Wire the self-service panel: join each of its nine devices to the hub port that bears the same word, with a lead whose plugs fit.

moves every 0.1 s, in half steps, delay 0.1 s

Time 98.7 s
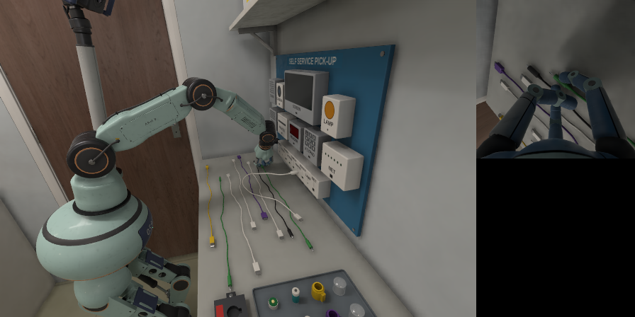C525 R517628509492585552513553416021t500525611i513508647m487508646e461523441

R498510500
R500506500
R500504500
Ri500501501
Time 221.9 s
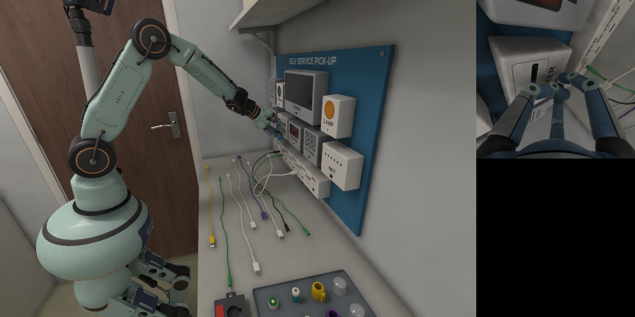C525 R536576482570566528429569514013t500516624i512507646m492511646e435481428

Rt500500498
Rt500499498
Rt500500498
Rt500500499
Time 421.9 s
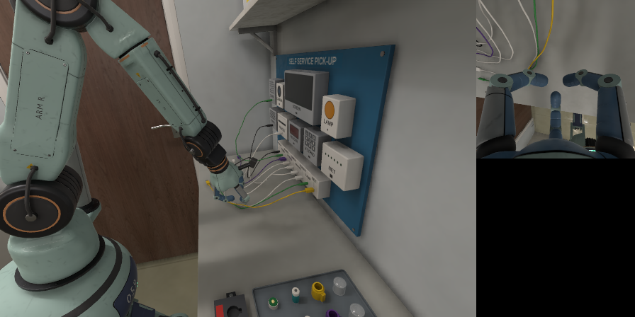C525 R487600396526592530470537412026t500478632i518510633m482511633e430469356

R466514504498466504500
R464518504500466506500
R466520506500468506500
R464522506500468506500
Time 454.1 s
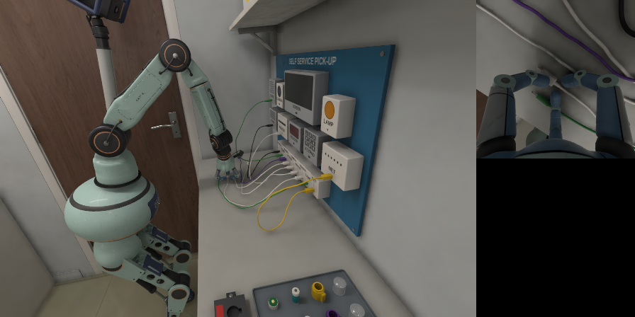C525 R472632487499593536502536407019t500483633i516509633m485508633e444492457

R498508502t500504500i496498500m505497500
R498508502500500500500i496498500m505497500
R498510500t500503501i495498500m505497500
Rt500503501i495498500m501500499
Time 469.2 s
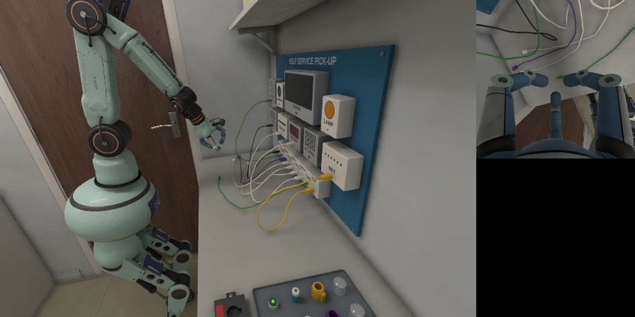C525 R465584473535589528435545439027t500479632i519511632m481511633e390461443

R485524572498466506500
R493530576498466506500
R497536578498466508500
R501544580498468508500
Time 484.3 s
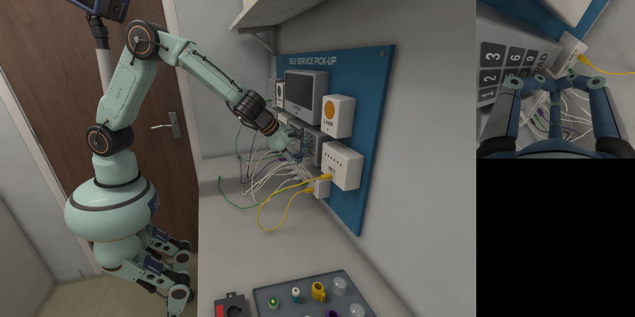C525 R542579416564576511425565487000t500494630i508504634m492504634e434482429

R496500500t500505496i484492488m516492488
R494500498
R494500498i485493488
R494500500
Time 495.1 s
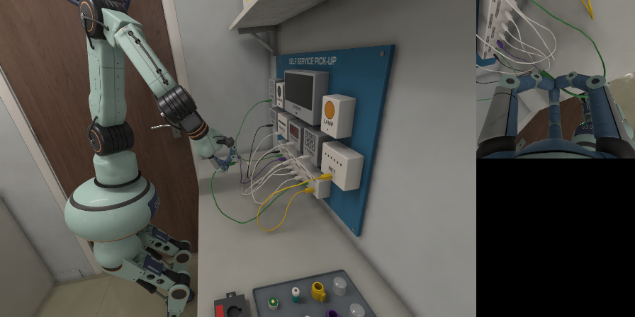C525 R483573404539588529417547470003t500489631i509502635m492502634e406465430

R543442438492520496500m509498494
R545438442492518496500t500501500i491498494
R544436448492516494500
R546434452490516494500
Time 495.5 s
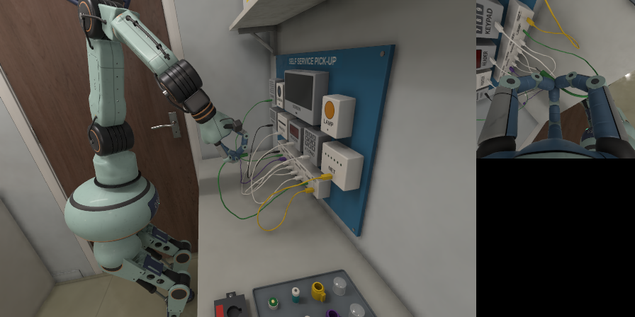C525 R493559390545588518415548479002t500489631i509502635m492502634e406465429

R556436459492514494500
R568442469494512494500
R578458483496510496500
R590468495498508496500
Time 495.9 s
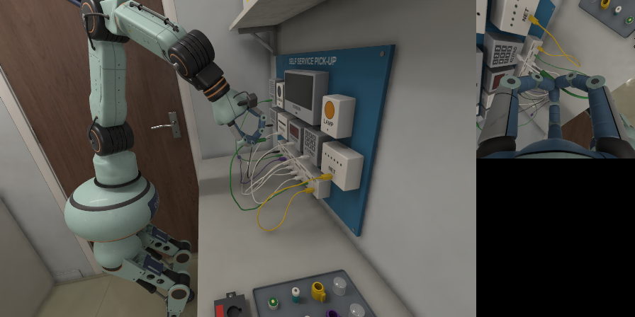C525 R505548384549587510415550484002t500490631i509502635m492502634e408467428

R594486509
R596498517500502498500
R594510521
R592516521
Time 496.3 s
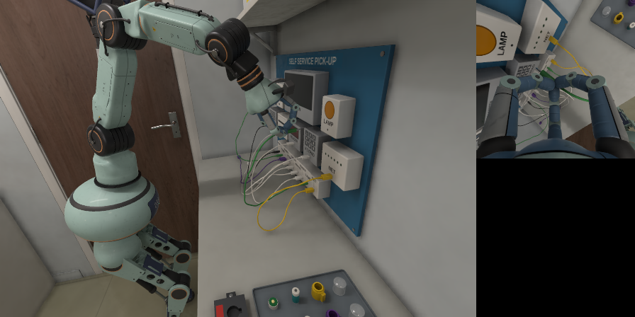C525 R529546387549587508414550487002t500490631i509502635m492502634e423475423

R570520517
R546522514
R522514510
hold
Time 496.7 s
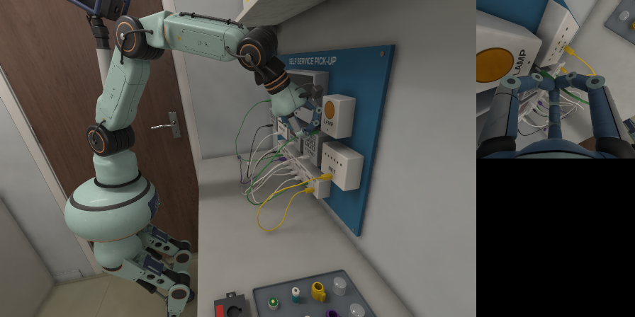C525 R540550390550586508415550486002t500490631i509502634m492502634e431481422

R500500500
R500500500500500498500
hold
hold
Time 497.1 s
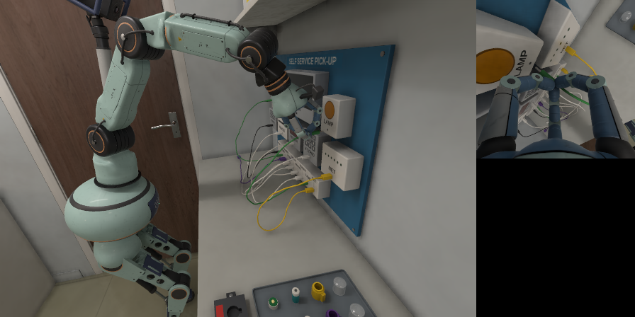C525 R540550390551586508415551487002t500490631i508502634m492502634e431480422

hold
hold
R504498500500502500500
R508496500500504500500
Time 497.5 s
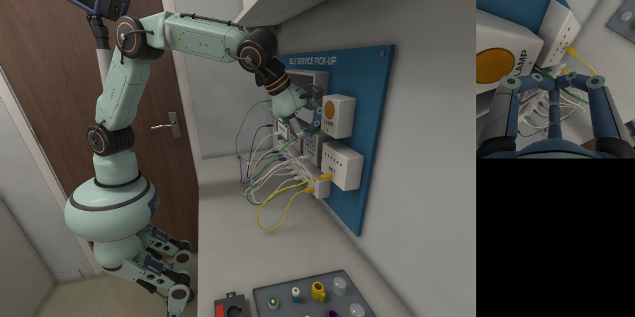C525 R540549390551586508415551487002t500490631i508502634m492502634e431481422

R508496500500504500500i492498495m508498495
R508498500500504500500t500499501i492499496m508498496
hold
hold
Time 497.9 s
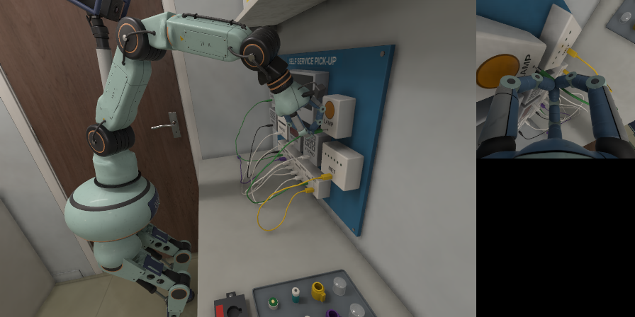C525 R542549390551586507415551489002t500489631i508502635m492502635e432481422

hold
hold
Rt500501500
R502500502500498502500
R502500502500496504500i492498495
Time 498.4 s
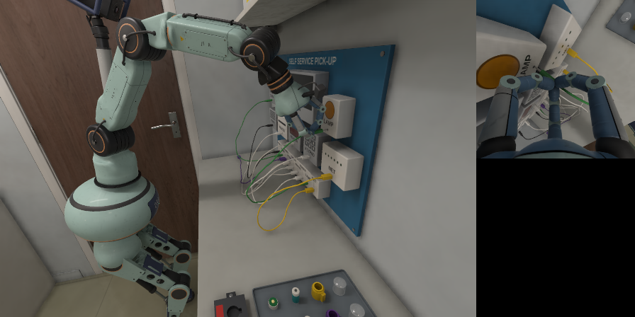C525 R542549390551586507415551489002t500489631i508502635m492502635e432482422

R502500500500496502500
hold
R500500500
hold
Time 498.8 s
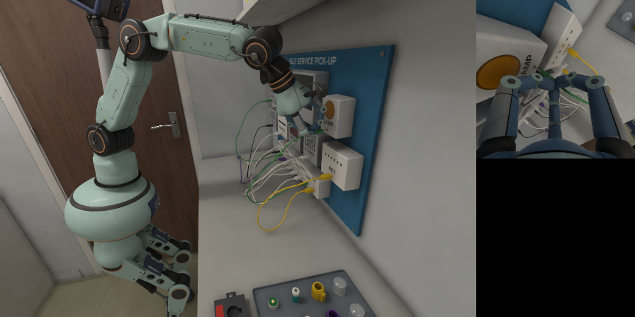C525 R542549390549587508414550487002t500490631i509502635m492502635e433482421

hold
R500500502
R502502502
R504502502
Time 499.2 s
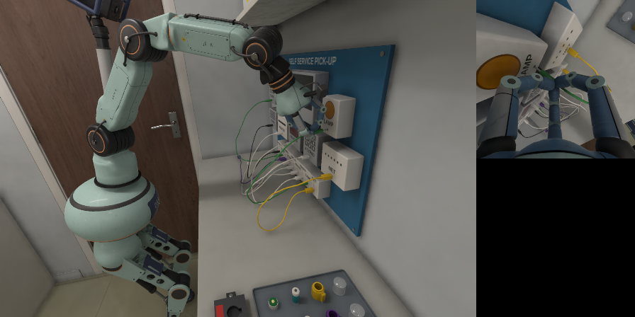C525 R542549391549587508414550487002t500490631i509502635m492502635e433482421

R504500502
R506500502
R506500500
hold
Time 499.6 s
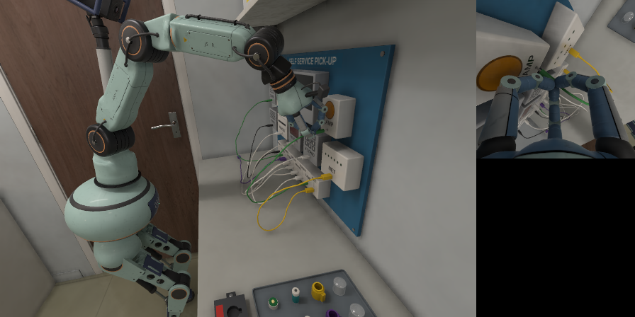C525 R543549391549587508414550487002t500490631i508502635m492502635e434483421

R502500500i491498495m508498495
Ri491498494m509498494
Rt500501499
Ri490497494
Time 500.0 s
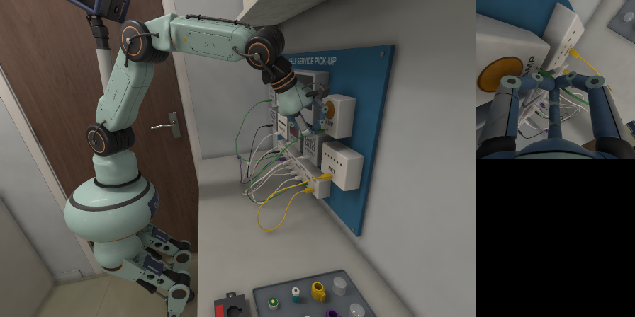C525 R543549391549587508414550487002t500490631i508502635m492502635e434483421

hold
Rt500503499i488496492m512496492
R504498500500500496500t500504498i486495490m514495490
R504498500500500492500
R504498500500500490500t500504497
R506498502502500488500
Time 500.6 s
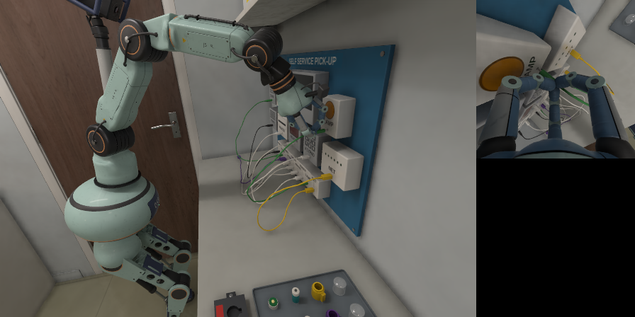C525 R544549391553584508417554487001t500491631i508502635m492502635e433482422

R508498502502498486500i485494489
R506500502502498484500
R506500502504500484500
R506500502502500486500
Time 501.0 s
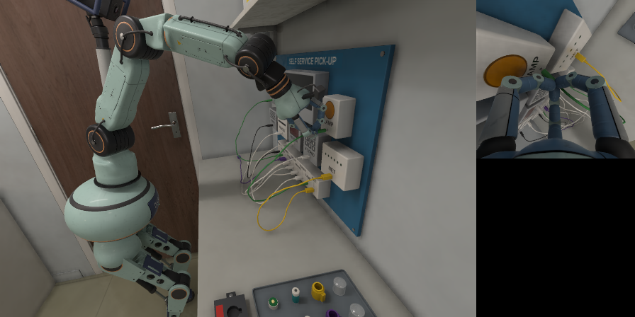C525 R544549391562578510423563488001t500491631i508502635m492502635e430480422

hold
hold
hold
R508498502t500507495i481491484m519491484
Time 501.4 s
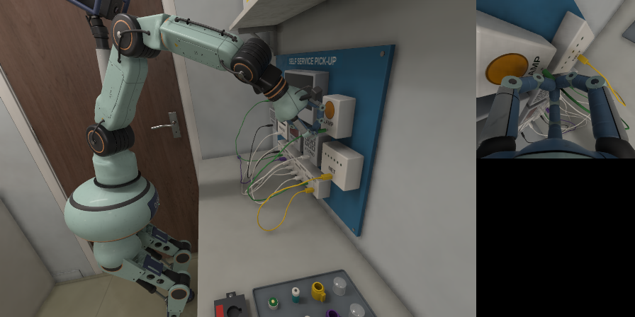C525 R545549391564576510425565488001t500491631i508502635m492502635e429479422

R510498502t500509493i478490480m522490480
R510498502t500509493i478489480m522489480
R512498504t500509493i477489480m523489480
hold
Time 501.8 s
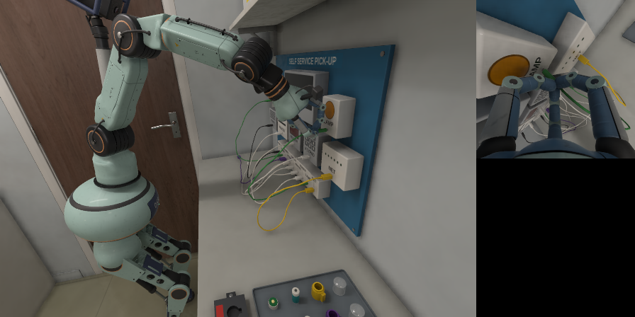C525 R545548391564576510425565488000t500492630i508502635m492502635e429479422

R514500504
R514500504t500509493
R514500504
hold
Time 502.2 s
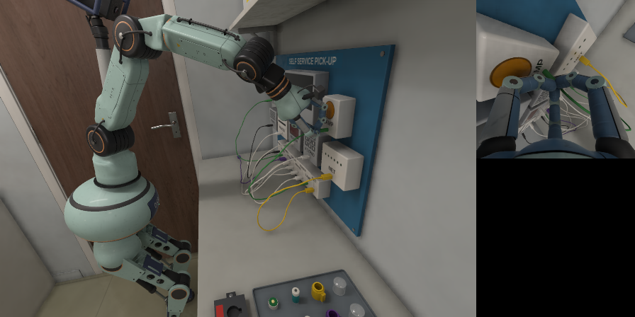C525 R546548391564576510425565488000t500493631i508503635m492502635e430480422

R514500504
hold
hold
hold
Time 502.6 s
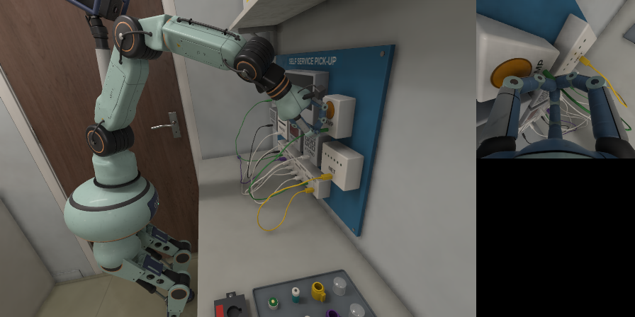C525 R546548391564576510425565488000t500493631i508503635m492503635e431480422

hold
R510500504i478489481m522489480
R508500504t500507494i479490483m521490482
R504500504t500506495i480490484m520490484
R502500502i481491485m519491485
R498500502t500505496i481491486
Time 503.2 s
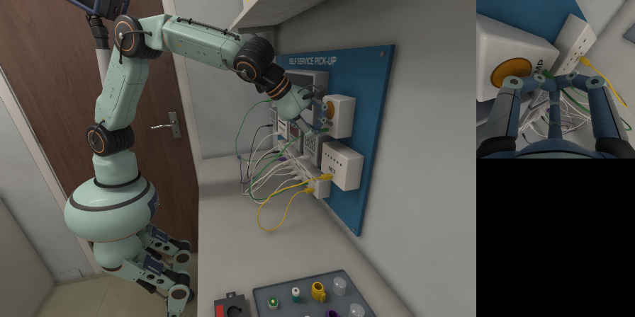C525 R546548391564576510425565488000t500493631i508502635m492502635e430480422

R498500502i482492486m518492486
R496500502
R496498502i482493486
hold
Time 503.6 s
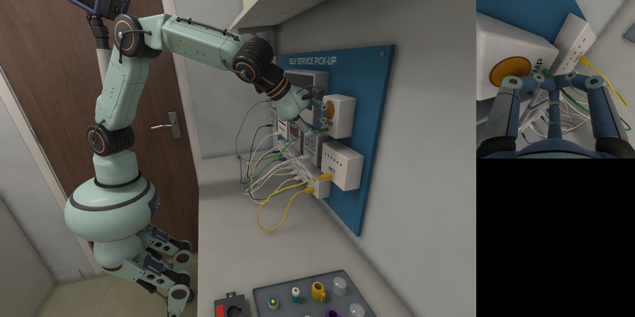C525 R546548391564576510425565488000t500491632i508501635m492501635e430479422

R496498500i482493487m517493487
hold
hold
R482484500498502500500i483494486
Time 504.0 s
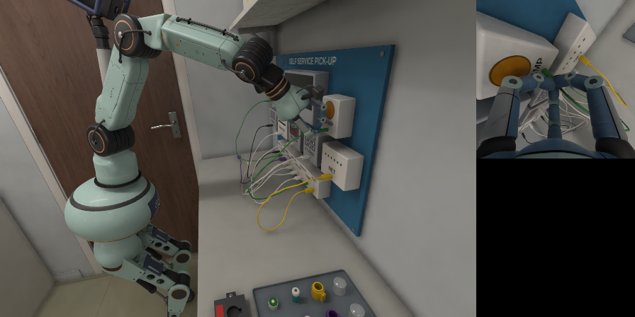C525 R545548391564576510425565488000t500491632i508501636m492501636e429479422

R464468496496502498500t500504497i488496490m512496490
R436456491494502498500t500499499i497502494m502502494
R416454489494504500500t500495501i506506498m493506498
R412470501494502504500i506506499
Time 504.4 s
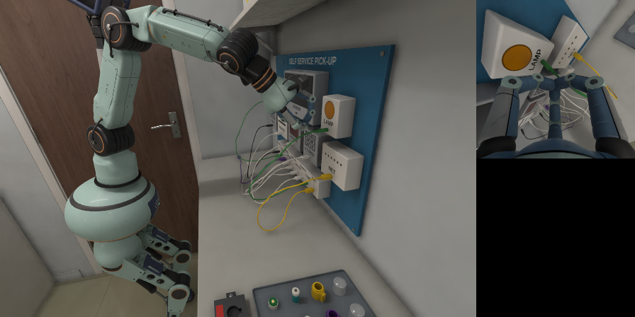C525 R533540389566575506426566487002t500490631i508503632m492503632e418472426

R416486511494500506500
R448496510t500498500
R480500504
hold
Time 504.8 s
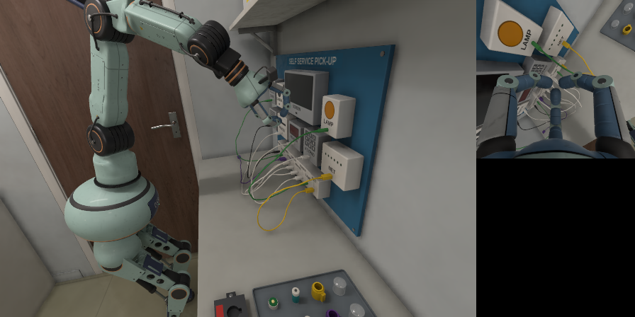C525 R521538391564577504425564486012t500486633i512507633m488507633e409467431

R502500500500500502500
hold
hold
hold
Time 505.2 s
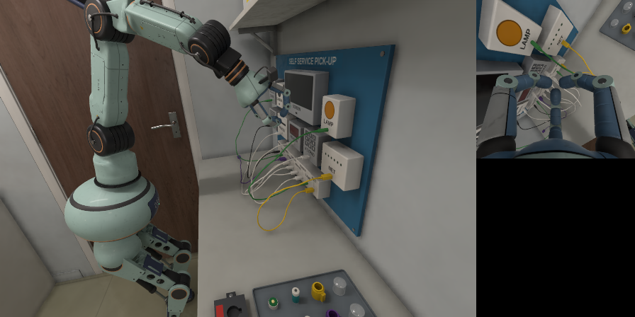C525 R521538391563577504424563486013t500485632i512507633m488507633e409467431

hold
R468510524500496504500t500494500i506503500m494504500
R436518551498492508500
R427522563498490510500t500495500m495503500
R433528565500490510500
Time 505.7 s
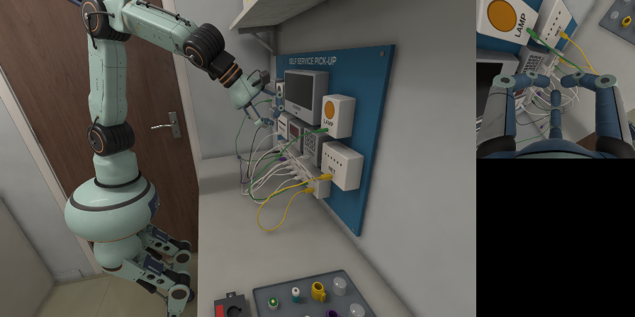C525 R512541398561579505422560482023t500480632i517510633m483510633e401463436

R439532563500488510500
R437534565500486512500
R439534565500486512500
R439536567500484510500
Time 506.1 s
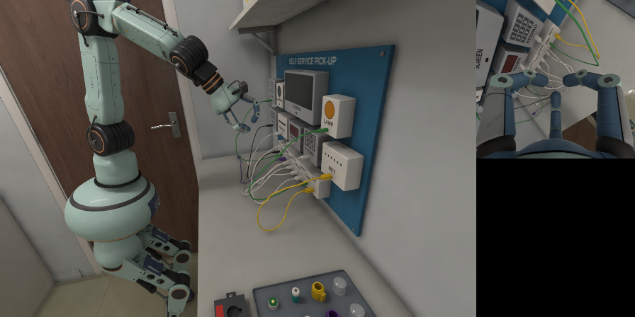C525 R500547410555583509420555476026t500479632i518510633m482511633e394461440

R441534569500482510500
R447532570500480510500
R457528574498474508500
R467526578498470506500
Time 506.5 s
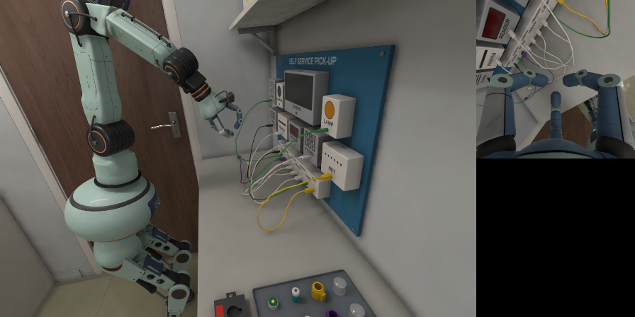C525 R485556427546587516421549462026t500479632i518510633m482511633e383460445

R485524582498468504500
R499524586498466502500
R501528588500466504500
R497532590502466508500
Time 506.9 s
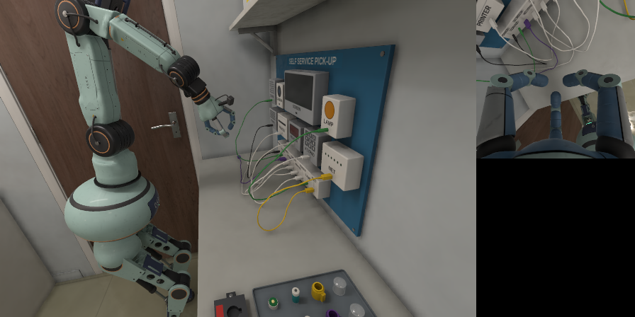C525 R481561446539589524432546443026t500479632i518510633m482511633e385460443

R493534586502468508500
R487538590502468508500
R479540586502470508500
R475542584502470508500
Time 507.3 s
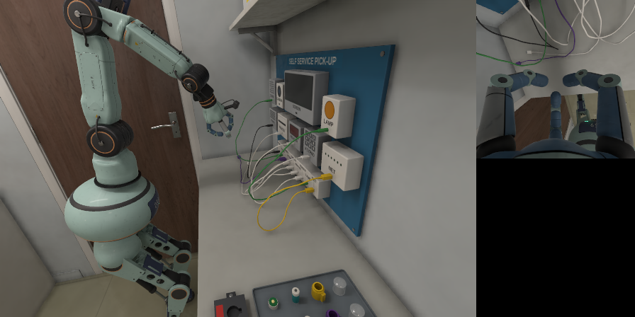C525 R479568463528591532443542429026t500479632i518510633m482511633e390461443

R471544582500470510500
R469544578500470510500
R463546576500470510500
R459548572500470510500
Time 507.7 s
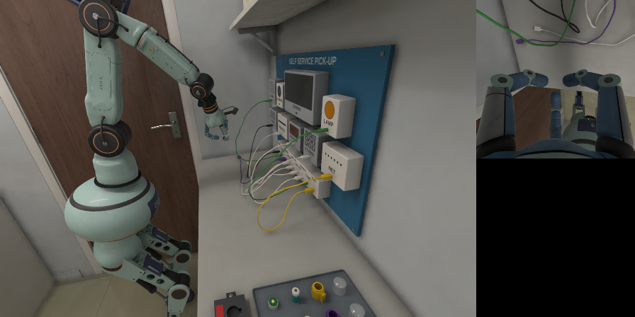C525 R470579484512592536460538416026t500479632i518510633m482511633e401463446

R457552566500470512500
R459554562498472512500
R469556566498470510500
R479556574498468506500
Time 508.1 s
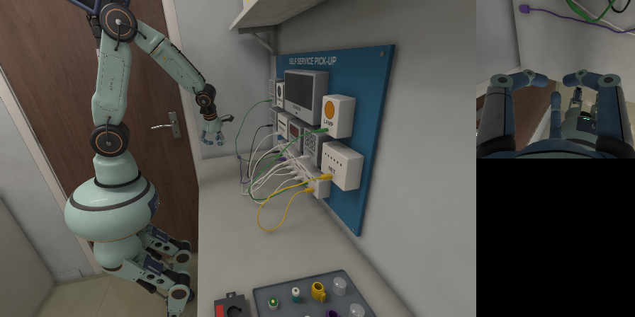C525 R460591498497594535477533409026t500479632i518510633m482511633e412468453

R493552582500470502500
R507548584502474500500
R519546582504476498500
R527548582504478496500
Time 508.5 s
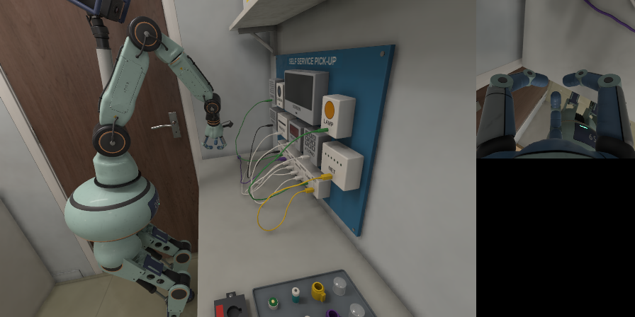C525 R458601514488594532495532405026t500479632i518510633m482511633e421475462

R537550576504482494500
R545552568504488492500
R553554558504492492500
R562556549504494492500
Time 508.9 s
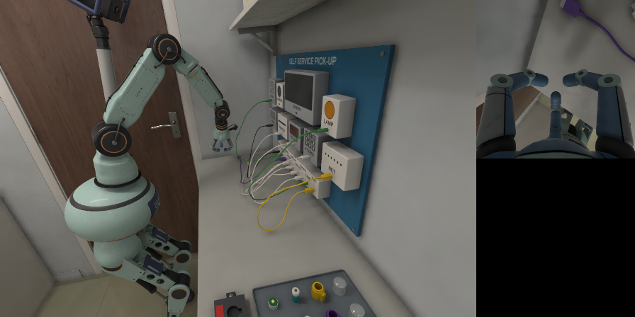C525 R465612530486594532510534406026t500479632i518510633m482511633e431487475

R572552541506498490500
R574544533506500490500
R566534521506502490500
R552524512504502492500
